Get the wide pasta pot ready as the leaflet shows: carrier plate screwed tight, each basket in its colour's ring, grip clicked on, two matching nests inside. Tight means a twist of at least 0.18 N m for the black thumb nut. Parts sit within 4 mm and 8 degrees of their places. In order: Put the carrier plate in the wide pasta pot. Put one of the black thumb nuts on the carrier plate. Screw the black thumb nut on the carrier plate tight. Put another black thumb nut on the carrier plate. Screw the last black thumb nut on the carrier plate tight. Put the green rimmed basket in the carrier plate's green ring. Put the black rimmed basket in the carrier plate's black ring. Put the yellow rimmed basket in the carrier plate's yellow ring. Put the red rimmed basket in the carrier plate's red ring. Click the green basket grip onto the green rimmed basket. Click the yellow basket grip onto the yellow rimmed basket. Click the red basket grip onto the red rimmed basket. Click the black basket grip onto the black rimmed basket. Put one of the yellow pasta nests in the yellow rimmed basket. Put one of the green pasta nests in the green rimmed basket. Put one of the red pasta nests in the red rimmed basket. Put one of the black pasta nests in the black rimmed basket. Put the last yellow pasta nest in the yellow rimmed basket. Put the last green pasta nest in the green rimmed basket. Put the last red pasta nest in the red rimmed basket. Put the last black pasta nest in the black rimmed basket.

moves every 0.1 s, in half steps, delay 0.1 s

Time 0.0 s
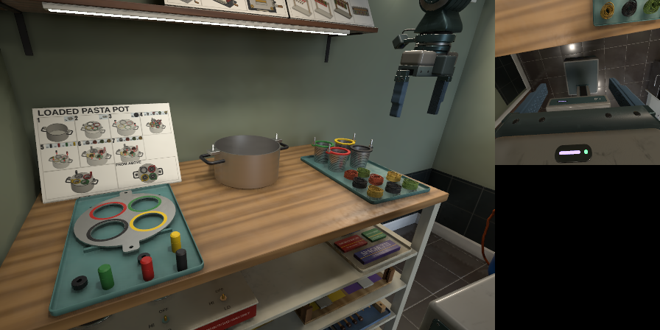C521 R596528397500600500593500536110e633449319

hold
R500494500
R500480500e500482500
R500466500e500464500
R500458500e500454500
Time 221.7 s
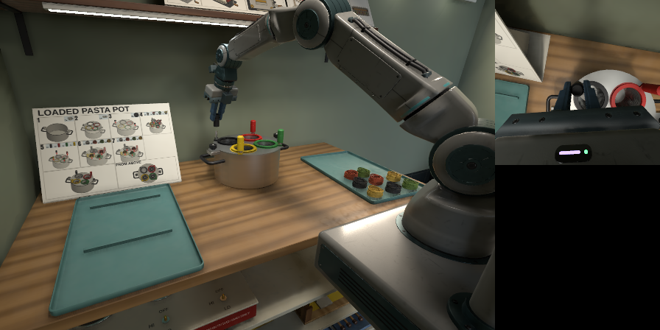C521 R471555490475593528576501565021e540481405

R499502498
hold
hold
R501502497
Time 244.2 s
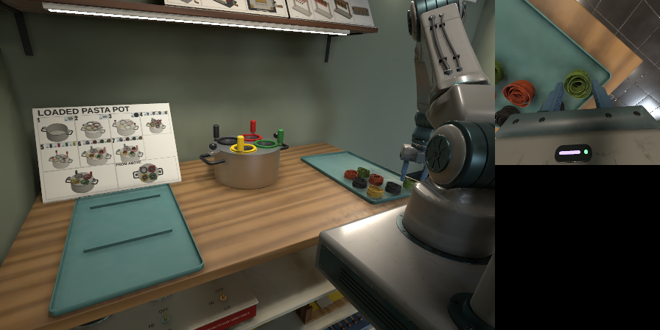C521 R651599462500600500591500458049e609473424

R457432508500496500500e457458467
R432428511500492500500e443454461
R414432511500490500500
R408440511500486500500
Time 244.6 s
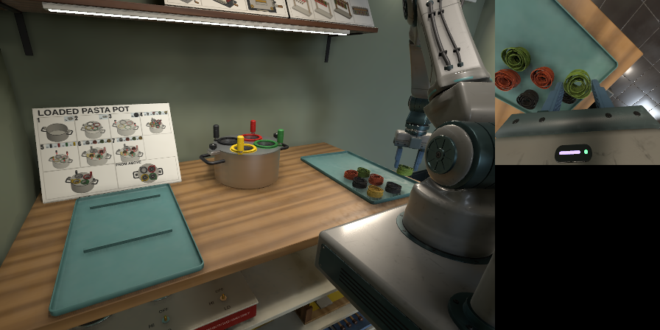C521 R639585464500600501593500463049e598464416

R406444512498480501500
R403448511498478501500
R404450513500478500500
R401450512500478500500
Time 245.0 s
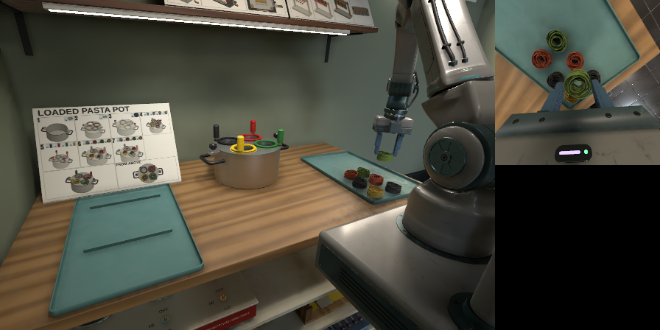C521 R619574466500600501597500477049e589457407

R401452512500478500500
R400456513500478500500
R399458511498478501500
R397460512498478501500
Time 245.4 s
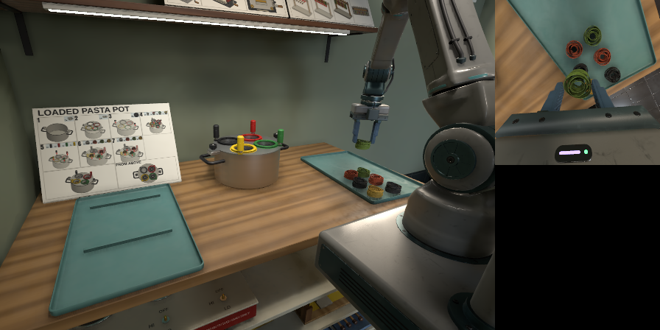C521 R598564469500600500600500493049e582453399

R395462513501478502500
R395464513501478502500
R396464515500478500500
R396468515500478500500
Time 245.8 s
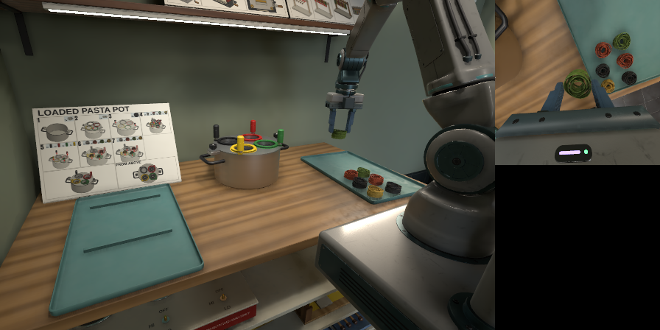C521 R577556471500600501600500509049e576453395

R394470516500478500500
R394472516500478500500
R394476516501478502500e461516506
R393482514501478502500
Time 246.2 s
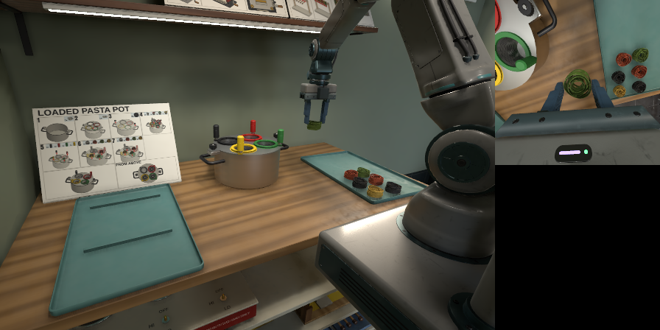C521 R555550475500600501597500524049e569455396

R392484515500478500500
R392492515500478500500
R390504516500482500500
R398524514501486502500
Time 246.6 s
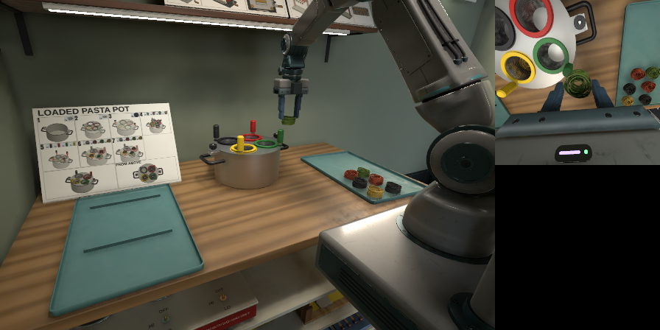C521 R532549478500600500592500538049e560461399

R412548511501490502500
R440566509
R473572504500498500500
R494560501
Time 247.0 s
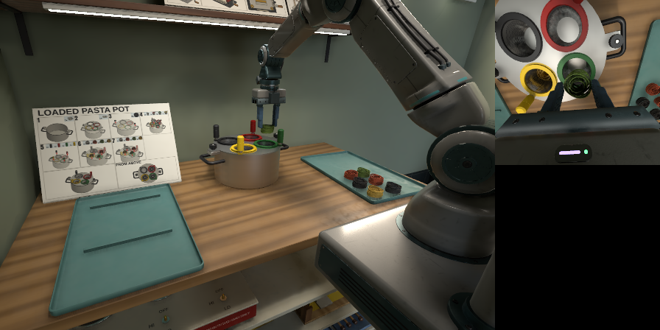C521 R519561479500600500590500543049e552469404

R502540499
R502520499
R502508499
hold
